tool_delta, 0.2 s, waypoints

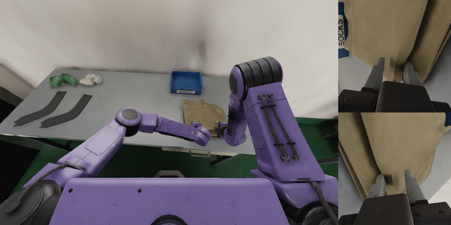R 315 677 322, 2 78 62, 2 -62 78, 40. L 156 677 325, 1 78 63, -2 63 -78, 40. Base. Head 0 57. Camera 1541, 0 84 54, 100 0 0

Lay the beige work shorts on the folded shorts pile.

R500496501501500500491 L500504501499500500491 B500500500
